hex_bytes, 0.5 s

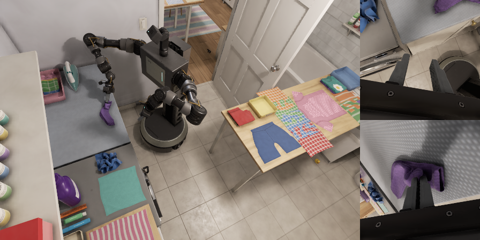R -476 1360 1074, -13 74 -66, 14 67 73, 3. L -163 1167 802, -50 87 -1, 14 9 99, 38. Base. Camera 2238, 8 83 56, 100 -9 0

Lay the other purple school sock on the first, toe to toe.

7F18BF76D83A823817F77800800800800800800A71800800800
